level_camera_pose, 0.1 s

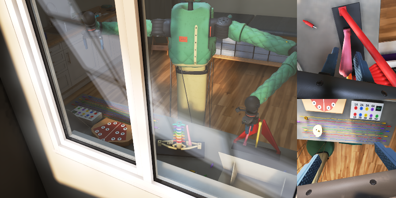R -434 707 1863, 0 100 0, -98 0 22, 110. L 559 1155 1396, 2 100 0, 78 -2 63, 32. Base. Camera 2097, -4 53 85, 100 7 0
R391677716500600500402500522110 L640789599502600500578498563032 B500500500

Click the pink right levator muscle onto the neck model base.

L640789599502600500578498563000
